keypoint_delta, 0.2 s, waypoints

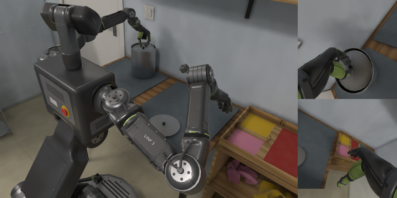R 247 542 668, 0 100 0, 86 0 52, 96, tips 15 -12 123, 21 106 124, 4 106 125, -13 107 122, -28 104 102. L -21 588 1411, -6 100 -6, -90 -8 -43, 19, tips 15 -30 124, 24 -64 126, 6 -64 125, -10 -41 66, -21 -39 59. Base. Camera 1611, 1 59 81, 100 -2 0

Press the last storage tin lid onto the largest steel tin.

R500500500500500500500500500 L499481497501500500501499500t500500500i500500500m500500500r500500500l501500500 B500500500
